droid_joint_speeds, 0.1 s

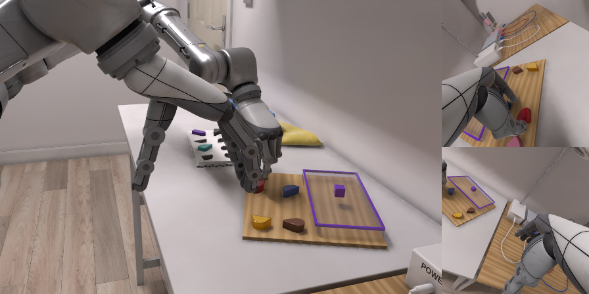R joints 61 92 -23 137 89 -89 63, 504 -329 1022, 0 0 -100, 100 0 0, 104, tips 9 -10 133, 25 112 135, 7 113 135, -11 113 131. L joints 105 52 -99 103 108 -32 0, 668 34 858, 2 -3 -100, -42 91 -4, 23, tips 14 -23 134, 16 -78 135, 7 -47 80, -11 -43 71. Torso joints 509. Base. Camera 469 -773 1235, 14 92 -37, 99 -14 2

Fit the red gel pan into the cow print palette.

[0.01, -0.01, -0.01, -0.01, -0.01, -0.01, 0.00, 0.00, 0.000, 0.000, 0.000, 0.000, 0.000, 0.000, 0.000, 0.000, 0.000, 0.000, 0.000, 0.000, -0.10, -0.06, -0.05, -0.04, -0.10, 0.09, 0.01, 0.77, 0.000, 0.000, 0.000, 0.000, 0.000, 0.000, 0.000, 0.000, 0.000, 0.000, 0.000, 0.000, -0.001, 0.000, 0.000, 0.00]
